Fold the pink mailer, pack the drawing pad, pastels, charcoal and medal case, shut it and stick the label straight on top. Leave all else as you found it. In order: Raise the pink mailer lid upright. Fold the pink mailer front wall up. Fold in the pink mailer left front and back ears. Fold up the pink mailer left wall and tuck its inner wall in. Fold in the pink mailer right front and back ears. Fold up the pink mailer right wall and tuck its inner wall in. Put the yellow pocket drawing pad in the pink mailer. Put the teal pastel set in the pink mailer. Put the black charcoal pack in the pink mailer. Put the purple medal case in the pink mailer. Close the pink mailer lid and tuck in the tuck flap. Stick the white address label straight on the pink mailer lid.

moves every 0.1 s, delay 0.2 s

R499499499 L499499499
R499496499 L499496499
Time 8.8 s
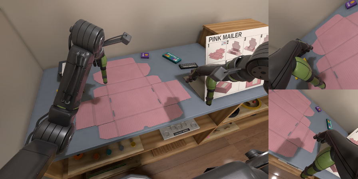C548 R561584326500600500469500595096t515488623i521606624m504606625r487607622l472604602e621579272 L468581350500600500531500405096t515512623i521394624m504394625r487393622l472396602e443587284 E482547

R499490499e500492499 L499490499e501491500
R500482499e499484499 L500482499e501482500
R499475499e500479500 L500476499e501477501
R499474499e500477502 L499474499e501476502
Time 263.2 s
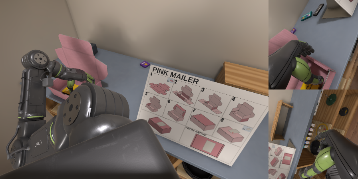C548 R602609186470513595583553519072t515488623i515606623m506544575r490541566l479539559e523594114 L442611346499600501412500453076t515499624i521408625m504408625r488407622l472406607e424600277 E566548

L552504496499511499500e497498506
L552505509499510499500e502504523
L551506518500508499500e507507535
L551506522500508500500e509506540
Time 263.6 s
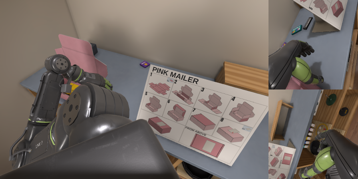C548 R602609186470512595583553519072t515488623i515606623m506544575r490541566l479539559e523594114 L463613341500600500405500468076t515499624i521408625m504408625r488407622l472406607e425602275 E566548

L550506524500508500500
L549506525500507499500
L549506524500507499500
L549504525501507499500
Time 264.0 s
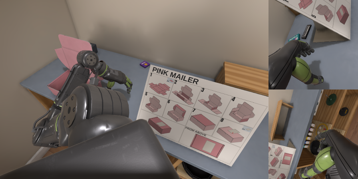C548 R602609186470513595583553519072t515488623i515606623m506544575r490541566l479539559e523594114 L485616351499600500402499480076t515499624i521408625m504408625r488407622l472406607e429604292 E566548

L547503527501506499500
L546502530501505500500
L544502532501504500500t500499500m500501500r500501500l500501500
L543500534501504499500
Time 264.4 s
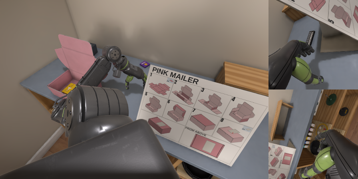C548 R602609186470513595583553519072t515488623i515606623m506544575r490541566l479539559e523594114 L506618362500600499400500490076t515499624i521408625m504408625r488407622l472406607e436603312 E566548

L542499535500503499500i500501500
L541500536500503499500
L542500538501503499500m500501500r500501500
L542499538501502499500l500500501e539483531
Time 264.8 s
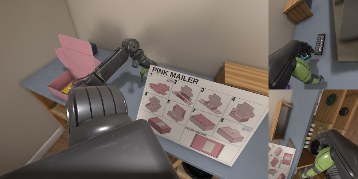C548 R602609186470513595583553519072t515488623i515606623m506544575r490541566l479539559e523594114 L524618377499600499400499496074t515498624i521408625m504408625r488408622l472407607e448597331 E566548

L542498537501502499500t500499500i500501500l500501501e543483527
L539498535501502499500e544483522
L536498533501502499500e547485517
L525499522
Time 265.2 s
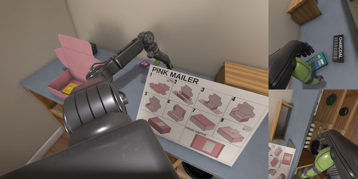C548 R601609186470513595583553519072t515488623i515606623m506544575r490541566l479539559e522594114 L542618393499600499400499500073t515497624i521409625m504409625r488408622l472407608e464588345 E566548

L511498509
L502499501
hold
hold
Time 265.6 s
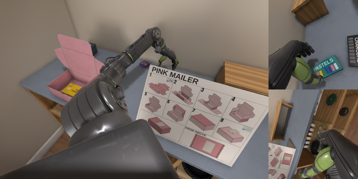C548 R601609186470513595583553519072t515488623i515606623m506544575r490541566l479539559e522594114 L550618401499600500400499501073t515497624i521410625m504409625r488408622l472408608e478583350 E566548

hold
hold
L502499499
hold
hold
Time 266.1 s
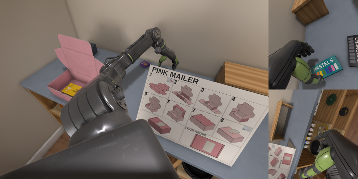C548 R601609186470513595583553519072t515488623i515606623m506544575r490541566l479539559e522594114 L550618401500600500400500501073t515497624i521410625m504409625r488408622l472408608e478584350 E566548

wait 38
L500513499500501500500l500499500
L499527498t500501500i500499500
L498533498
L497531499
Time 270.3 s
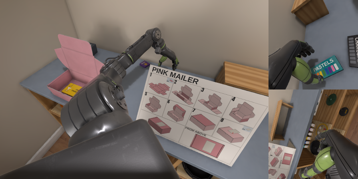C548 R601609186470513595583553519072t515488623i515606623m506544575r490541566l479539559e522594114 L550620401500600500400500502073t515497624i521410625m504409625r488408622l472408608e479585350 E566548

L499527498
L500521499
L500512499m500499500
L500504500
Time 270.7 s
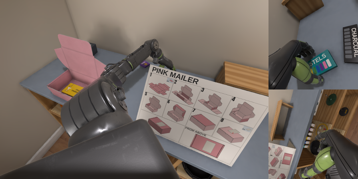C548 R601609186470513595583553519072t515488623i515606623m506544575r490541566l479539559e522594114 L549634400500600500400500502074t515498624i521409625m504409625r488408622l473408608e479589347 E566548

hold
Lt500494500i500507500m500505500r500505500l500505501
hold
Lt500495500i500506500m500505500r500505500l500504500
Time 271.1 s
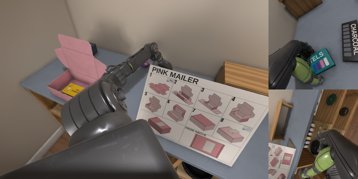C548 R601609186470513595583553519072t515488623i515606623m506544575r490541566l479539559e522594114 L549638400500600500400500502074t515498624i521409625m504408625r488408622l473408608e479591347 E566548

Lt500495500i500506500m500505500r500505500l499500499
Lt500495500i500506500m500505500r500505500l499498499
Lt500495500i500506500m500505500r499505500l499497498
Lt500501500i500500501m500505500r499505500l499496498
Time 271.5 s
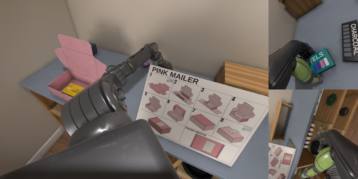C548 R601609186470513595583553519072t515488623i515606623m506544575r490541566l479539559e522594114 L549638400500600500400500502061t515492624i521417625m504415625r488415622l474417611e479591346 E566548

Lm500505500r500505500l499496498
Lt500499500m500500499r501500500l499492498
Lt501482499i500508499m500502499r500501500
Lt502466494i500516497m500506499r500503500l499495499
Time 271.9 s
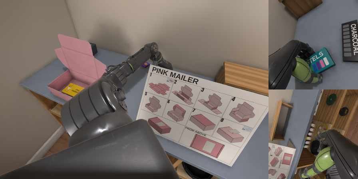C548 R601609186470513595583553519072t515488623i515606623m506544575r490541566l479539559e522594114 L549638400500600500400500502057t515492624i521419626m504420626r487421622l474418611e479591346 E566548

Lt503458488i500522495m500512497r500506499l499500500
Lt502460489i500523495m500513497r500507499
Lt502460488i499525495m500515497
Ll500501500
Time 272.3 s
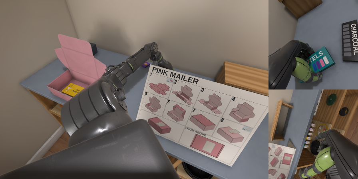C548 R601609186470513595583553519072t515488623i515606623m506544575r490541566l479539559e522594114 L549638400500600500400500502052t516487624i521420625m504420625r487420622l473411609e479591346 E566548

Lt502459488m501514497r501507499
hold
Lt501459488l500501500
L500499500
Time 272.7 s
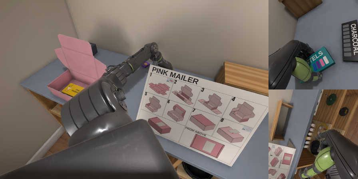C548 R601609186470513595583553519072t515488623i515606623m506544575r490541566l479539559e522594114 L549638400500600500400500502052t516487625i520420625m504420625r487421622l472414610e479591346 E566548

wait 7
Lt500459488l500501500
hold
hold
hold
hold
hold
hold
Lt499459488i500524495l500501500
hold
hold
hold
hold
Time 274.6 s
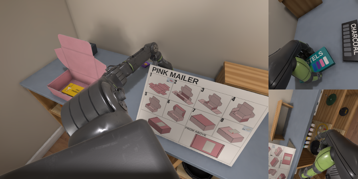C548 R601609186470513595583553519072t515488623i515606623m506544575r490541566l479539559e522594114 L549638400500600500400500502052t515487625i520421625m504420625r488421622l473416610e479591346 E566548

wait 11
Le503504497
Le508510494
Le512512492
Le513512492
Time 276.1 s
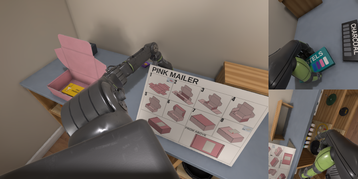C548 R601609186470513595583553519072t515488623i515606623m506544575r490541566l479539559e522594114 L549638400500600500400500502052t515487625i521421625m504420625r488420622l473416610e480591346 E566548

Le514511492
hold
hold
hold
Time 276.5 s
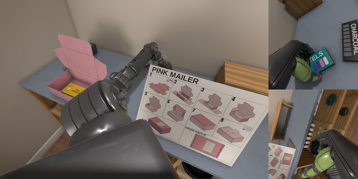C548 R601609186470513595583553519072t515488623i515606623m506544575r490541566l479539559e522594114 L549637400500600500400500502052t515487624i521421625m504420625r488420622l473416610e485596343 E566548

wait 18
Lt502459487l500501500
hold
L500498499
L500493499
L499485500
L497476497e497498501
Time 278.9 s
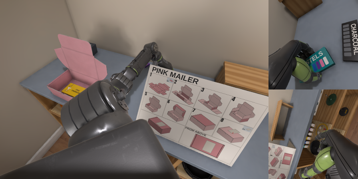C548 R601609186470513595583553519072t515488623i515606623m506544575r490541566l479539559e522594114 L549637400500600500400500502052t515487624i521421625m504420625r488420622l473417610e486597342 E566548

L493469493
L482470483
L471473474500501500500
L465480468
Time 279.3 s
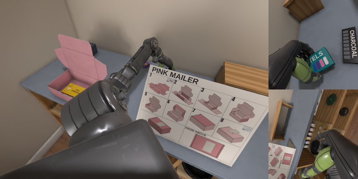C548 R601609186470513594583553519072t515488623i515606623m506544575r490541566l479539559e522594114 L548628399500600500400500502052t515487624i521421625m504420625r488420622l473417610e484596343 E566548

L464484466
L464486465
L464486465
L463487466e467507478
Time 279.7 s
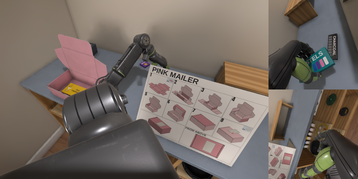C548 R601609186470513595583553519072t515488623i515606623m506544575r490541566l479539559e523594114 L534619386500600501400500503052t515487624i521421625m504420625r488420622l473417610e468601337 E566548

L462488467499499500500e461501478
L462489467499497500500e459499475
L461491467499494501500e458497471
L460494468499492501500e463499464
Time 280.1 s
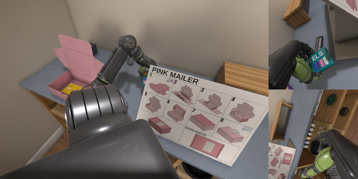C548 R601609186470513595583553519072t515488623i515606623m506544575r490541566l479539559e523594114 L517613371501600501400501502052t515487624i521421625m504420625r488420622l473417610e453605327 E566548

L459497470499490500500e464498458
L458498471499488500500e469500453
L458499471499487501500e473499448
L458499471499486501500e474493444
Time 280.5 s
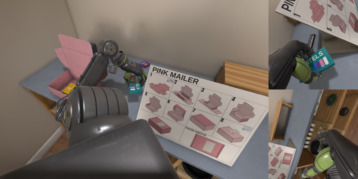C548 R602609186470513595583553519072t515488623i515606623m506544575r490541566l479539559e523594114 L499610357501600501400501490052t515487624i521421625m504420625r488420622l473417610e436604311 E566548

L457498472499486500500e481494442
L456498476499486500500e491498446
L454498482499486500500
L452497493499486501500
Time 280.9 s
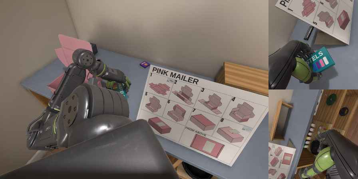C548 R602609186470512595583553519072t515488623i515606623m506544575r490541566l479539559e523594114 L480610344501600501405501470052t515487624i521421625m504420625r488420622l473417610e426603286 E566548

L450496503499485501500
L451495513499485500500e498497493
L452495519500486500500e498498504
L455496524500486501500e494494508
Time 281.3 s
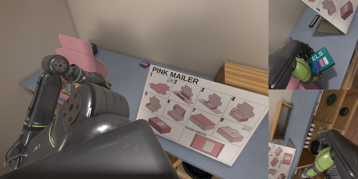C548 R602609186470512595583553519072t515488623i515606623m506544575r490541566l479539559e523594114 L459608340500600500414500449052t515487624i521421625m504420625r488420622l473417610e424600270 E566548

L456497526500486501500e491491511
L457499529500485501500
L459501531500484501500
L461504534500483501500
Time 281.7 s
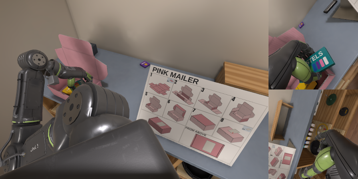C548 R602609186470512595583553519072t515488623i515606623m506544575r490541566l479539559e523594114 L438607348501600500427501432052t515487624i521421625m504420625r488421622l473417610e422598273 E566548

L463507536500483501500
L468516534500484501500t503459488m500514496
L474526530500487501500
L485538520501492501500
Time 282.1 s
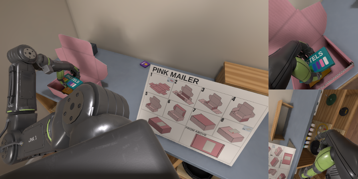C548 R602609186470512595583553519072t515488623i515606623m506544575r490541566l479539559e524594114 L420608362500600500446500416052t515487624i521421625m504420625r488420622l473417610e419594281 E566548

L495545510
L500537503
L502522502
L502515501
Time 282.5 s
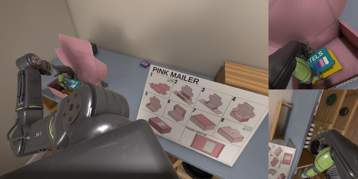C548 R602609186470513595583553519072t515488623i515606623m506544575r490541566l479539559e524594114 L412624371500600500458500409052t516487624i520421625m504421625r488421622l473417610e422598284 E566548

L501513500
L501508500
hold
hold
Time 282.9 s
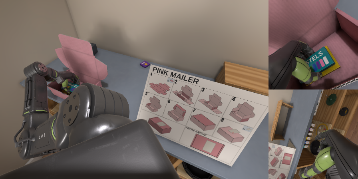C548 R602609186470513595583553519072t515488623i515606623m506544575r490541566l479539559e524594114 L412632371500600500457500410052t516487624i520421625m504421625r488421622l473417610e424601284 E566548

hold
hold
hold
hold
hold
hold
hold
hold
Lt501459487
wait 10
Lt500459488
hold
hold
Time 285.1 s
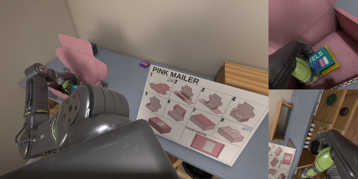C548 R602609186470513595583553519072t515488623i515606623m506544575r490541566l479539559e524594114 L412633372500600500457500410052t516487624i520421625m504421625r488421622l473417610e425601284 E566548

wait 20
L501499500
L501500500
L501501500t500468493i500518497m501511497r500505499
Lt500489499i500506499m500504499r500502500
Lt500501500i500499500m500499500r500499500l500499500
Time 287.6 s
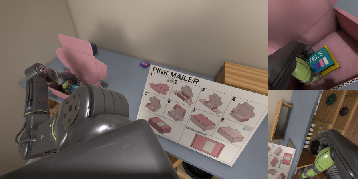C548 R602609186470513595583553519072t515488623i515606623m506544575r490541566l479539559e524594114 L412633372500600500457500410052t515487624i520421625m504421625r488421622l473417610e425601284 E566548

Lt500503500i500497500m500497500r500497500l500497500
Lt500504499i500495500m500495500r500495500l500495500
Lt500514499i500484500m500485500r500486500l500488497
Lt500510500i500489500m500489500r500489500l500492497
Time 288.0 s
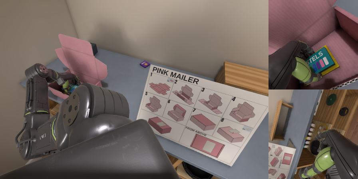C548 R602609186470513595583553519072t515488623i515606623m506544575r490541566l479539559e524594114 L412634371500600500457500410057t515490624i521419625m504419625r487419622l473415610e425602284 E566548

Lt500505500i500495499m500495500l500497499
L501496500t500499501i500501500r500499500
L501477499t500498500e496495502
L502457498
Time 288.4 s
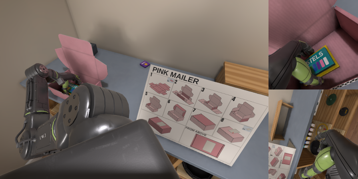C548 R602609186470513595583553519072t515488623i515606623m506544575r490541566l479539559e524594114 L412634372500600500457500410079t515501624i521407625m504407625r487407622l473407608e425602284 E566548

L507452493500502500500t500499500
L512457486499504500500t500501500m500499500r500499500l500499499
L522471477499509500500i500499500
L531487470500515499500m500498500r500499500l500498499
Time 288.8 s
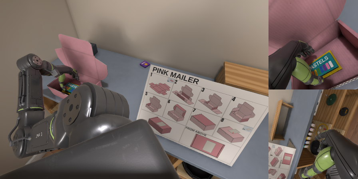C548 R602609186470513595583553519072t515488623i515606623m506544575r490541566l479539559e524594114 L413619370500600501456500410077t515499624i521407626m504408625r487407622l473406608e421597284 E566548

L536496467500518499500r500499500
L537500467499518500500t500501500i500499500r500499500l499496498
L537501467499518500500r500499500
L537502467500518499500t500502500i500498500m500498500r500498500l499495498e510509482
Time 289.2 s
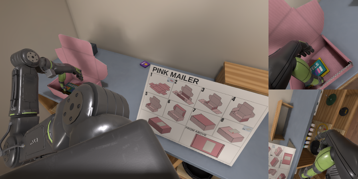C548 R602609186470513595583553519072t515488623i515606623m506544575r490541566l479539559e523594114 L425611358500600501440500420079t515500624i521407626m504406625r487406622l473408608e421597277 E566548

L538502469500518499500e511510485
L539502474499518499500t500503500i500497500m500497500r500497500l499495498
L540503483499518499500
L542503493499518499500t500504500i500496500m500496500r500496500l500497498
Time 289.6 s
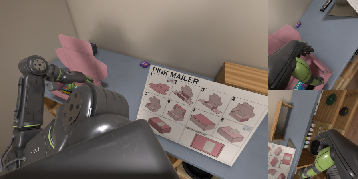C548 R602609186470513595583553519072t515488623i515606623m506544575r490541566l479539559e523594114 L441611344499600501421500439082t515502624i521405626m504404625r487404622l473404607e425601269 E566548

L544504503499518499500
L544504511500518500500t500505500i500496500m500495500r500495500l500496498
L545504517500518500500
L546504519500518499500t501504499i500496499m500495500r500495500l499494497
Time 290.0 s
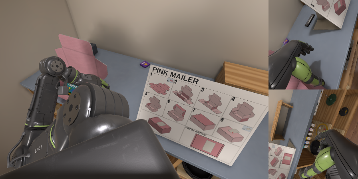C548 R602609186470512595583553519072t515488623i515606623m506544575r490541566l479539559e523594114 L459613340500600500407500463091t515506624i521400626m504400625r487400622l473403606e426603273 E566548

L547504520500517499500t501503499e499492545
L548504520500517499500t500504499i500495498m501495499r500496499l500496497e501489547
L547505519500518500500t500504498i500496498r500496498l500496497
L546504519501517499500t500502499m500497499l500497498
